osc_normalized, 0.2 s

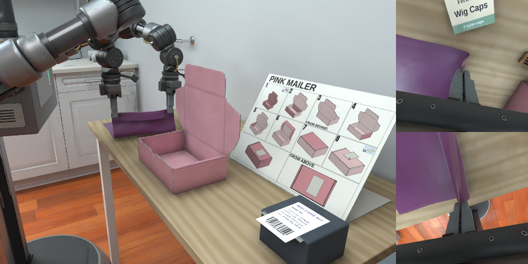R 352 23 97, 0 0 -100, 14 -99 0, 2. L 566 57 90, -7 -7 -100, 23 -97 5, 2. Base. Camera 377 -1136 425, 23 91 -34, 97 -25 0

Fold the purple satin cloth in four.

[0.000, 0.004, 0.000, 0.000, 0.000, 0.000, 1.00, -0.001, 0.004, -0.001, 0.000, 0.000, 0.000, 1.00, 0.000, 0.000, 0.155]
